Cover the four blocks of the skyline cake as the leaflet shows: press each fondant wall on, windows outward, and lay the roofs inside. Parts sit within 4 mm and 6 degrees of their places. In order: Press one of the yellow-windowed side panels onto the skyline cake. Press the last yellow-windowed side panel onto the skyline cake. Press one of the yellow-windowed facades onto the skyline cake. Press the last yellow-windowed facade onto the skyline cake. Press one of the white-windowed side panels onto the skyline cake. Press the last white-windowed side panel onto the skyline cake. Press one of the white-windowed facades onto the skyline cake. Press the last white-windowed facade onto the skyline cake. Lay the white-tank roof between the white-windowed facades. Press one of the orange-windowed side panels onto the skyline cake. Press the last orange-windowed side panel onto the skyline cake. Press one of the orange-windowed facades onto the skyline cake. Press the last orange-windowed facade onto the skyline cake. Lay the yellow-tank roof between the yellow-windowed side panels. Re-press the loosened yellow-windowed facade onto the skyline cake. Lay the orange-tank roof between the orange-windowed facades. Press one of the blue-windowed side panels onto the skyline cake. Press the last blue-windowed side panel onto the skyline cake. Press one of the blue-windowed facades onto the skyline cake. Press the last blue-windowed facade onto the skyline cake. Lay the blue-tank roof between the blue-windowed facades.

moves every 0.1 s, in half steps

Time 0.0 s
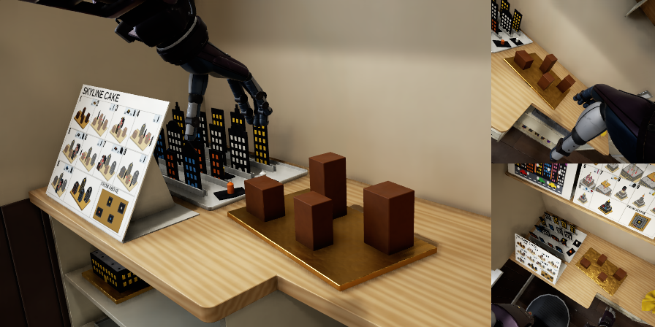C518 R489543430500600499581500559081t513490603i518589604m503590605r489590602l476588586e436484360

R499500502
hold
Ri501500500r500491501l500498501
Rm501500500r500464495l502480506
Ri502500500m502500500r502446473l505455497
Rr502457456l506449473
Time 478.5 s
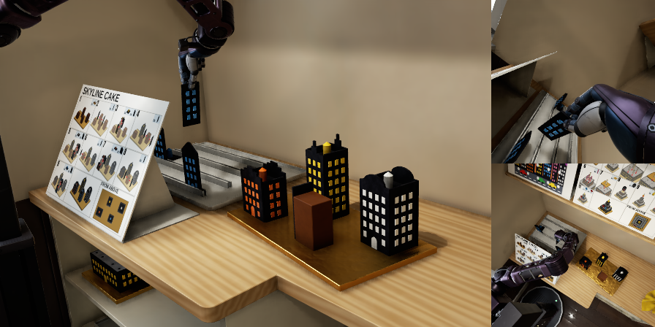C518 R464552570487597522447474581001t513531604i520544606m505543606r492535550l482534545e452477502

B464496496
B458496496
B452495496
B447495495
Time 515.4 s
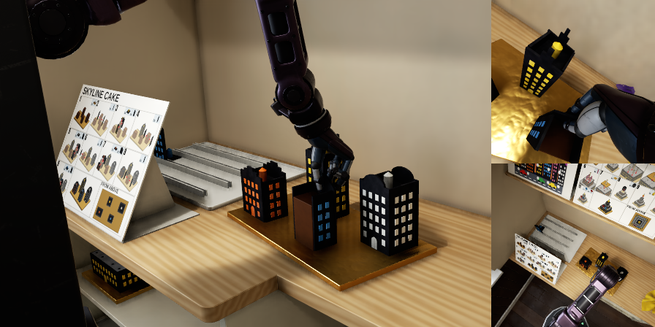C518 R529590492480597489592523533001t512530604i520542605m505545605r491535550l482534545e500481471

R495500498
R493500497
R491500496
R493498497
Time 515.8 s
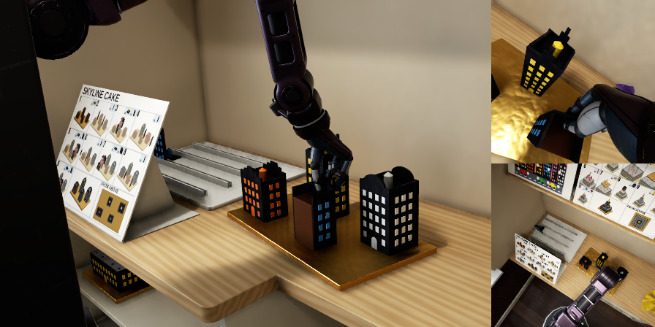C518 R529591492480597490592522533001t512530604i520542606m505546605r491535550l482534545e500481470

R491498496
hold
R490500498
hold
hold
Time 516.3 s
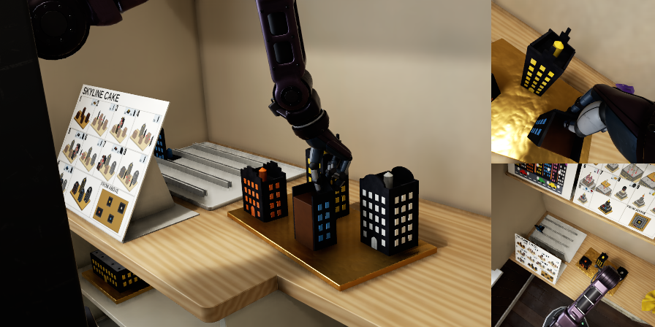C518 R528590492480597490592522533001t512531604i520544606m505547606r491535550l482534545e500480470

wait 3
Rt501503500i500499500m500498500
Rt500499500i500501500m500499500
Rt500498500i500502501m500502500
Rt500497499
Rt500498500
Rt500501500i499500500
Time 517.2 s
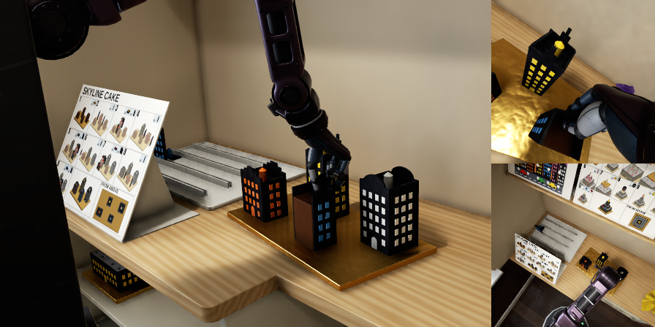C518 R528590492480597490592522533007t512529604i520547607m505550606r491535550l482534545e500480470

Rt500500501i499503500m500503500
R496500498m500503499
Rt500499500i499502499
Rm499500500
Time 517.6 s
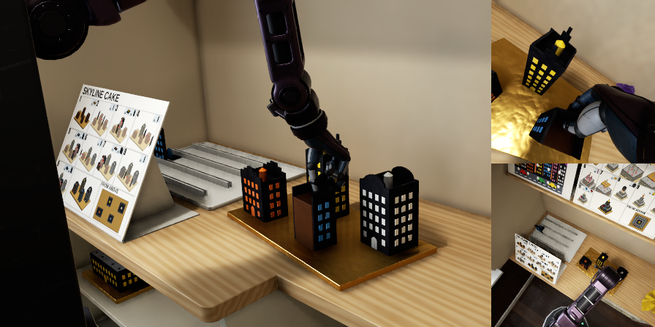C518 R528591492480597489592523533009t512529604i519550606m505552605r491535550l482534545e500480470

Rm500499500
Ri500499500
Rt500496500i500507500m500502500r500500502l500500501
Ri501506499m500502500r500499504l500499503
Ri501504499l500499503
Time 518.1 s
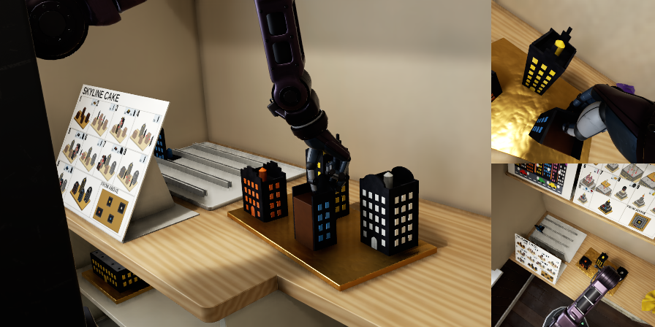C518 R528591492480597489592523533016t512526604i519555606m505553605r491534553l482533547e500480470

Rl500499503
Rt501496500i500503500m501504500r500500502
Ri500503500
hold
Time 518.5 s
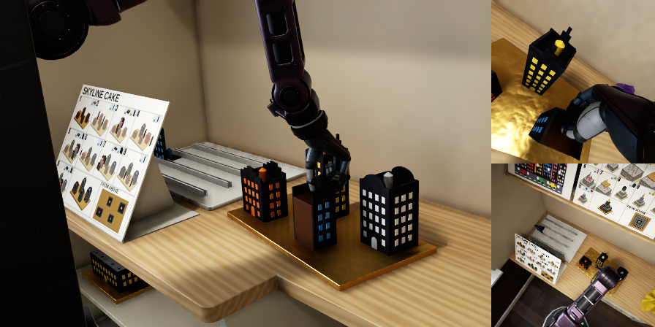C518 R528591492480597489592523533022t513522604i520557605m506557605r491534555l482532550e500480470

Rm500501500
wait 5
R498478499
R498454499t500501500
R498430499503500499500t500505499i500497499m500497499r500500499l501501499
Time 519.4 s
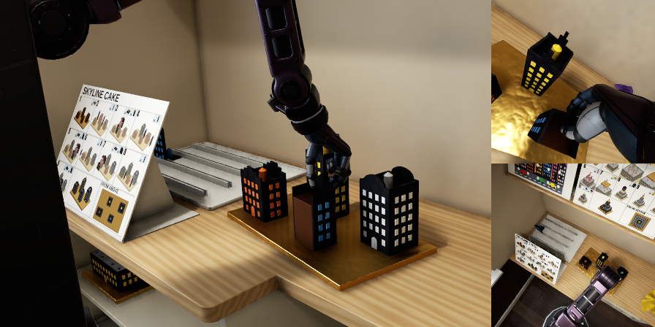C518 R528587492480597489592523533023t513522604i520558605m505557605r491534555l482532550e499477470

R496420500503502499500t499500500i500499500m500499500r500500501l501500500
R498420499504502495500t500504500i500498500m500498500r500500499
R500428500508502493500t500498501i500501501m500501501r500500501l500500501e473446488
R506442507510504492500m500501500e481460483
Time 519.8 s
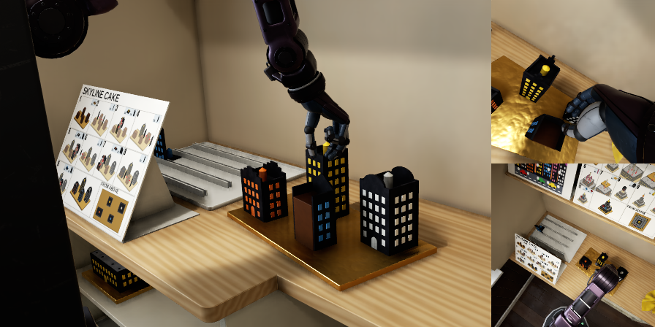C518 R528572492483598493593519533019t513525604i520556605m505556605r492534555l482533550e494465467

R511456518511504490500e491476485
R520474533509504489500e501498494
R531488547509504489500e505514509
R541498560509504489500
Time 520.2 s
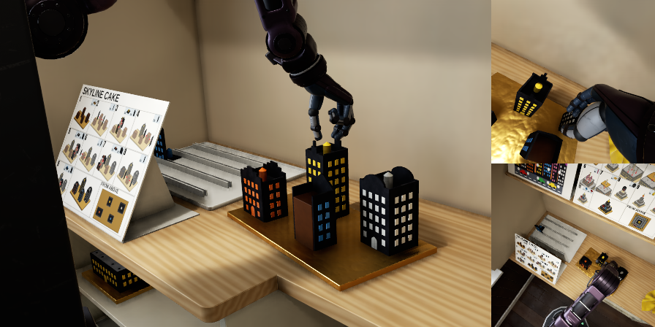C518 R531566496488599499594511531022t513522605i520557606m505557605r492534556l482533550e493462466

R547500565511504490500
R543502564511502490500
R537500554509502489500
R521498531506502492500
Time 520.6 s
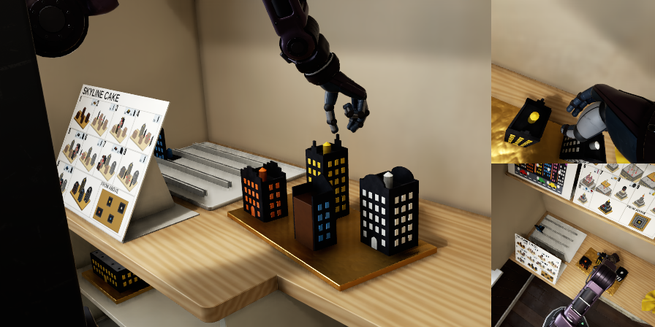C518 R541567510496600507595502530022t513522605i520557606m505557605r492534556l482533550e494468471

R508498512
hold
hold
hold
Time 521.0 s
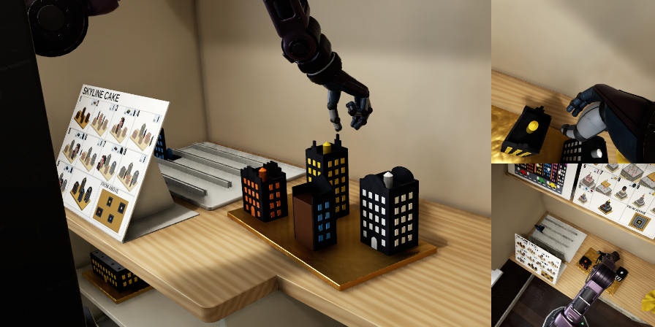C518 R543566511497600508596500529022t513522605i520557606m505557605r492534556l482533550e494469472

B505500503
B514500508
B525500514
B534499520
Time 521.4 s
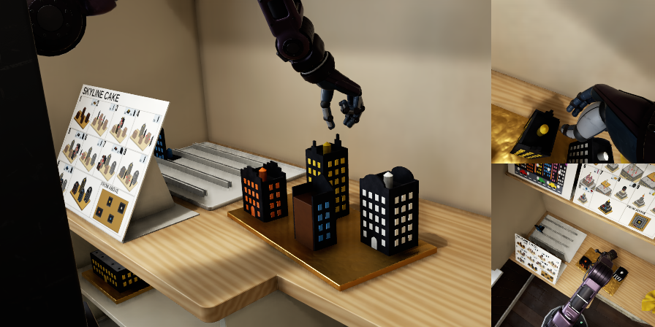C518 R538566518497600508595500531022t513522605i520557606m505557605r492534556l482533550e490469479

B543499525
B551500530
B557501533
B562500536
